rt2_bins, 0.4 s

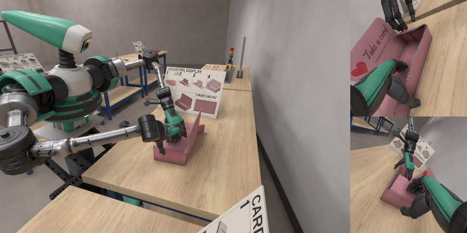R 542 -78 91, 1 27 -96, 1 96 27, 48, tips 15 15 124, 21 77 125, 4 80 125, -13 81 122, -28 83 109. L 499 107 17, 1 2 -100, -75 66 1, 96, tips 16 8 123, 21 -106 124, 4 -106 125, -13 -107 122, -28 -103 103. Base. Camera 771 -630 497, -30 85 -43, 95 32 -1

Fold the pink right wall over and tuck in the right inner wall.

0 128 144 101 106 128 129 126 128 130 128 128 127 128 128 126 128 128 126 128 128 126 128 128 128 128 128 128 128 0 128 128 128 128 128 128 128 128 128 128 128 128 128 128 128 128 128 128
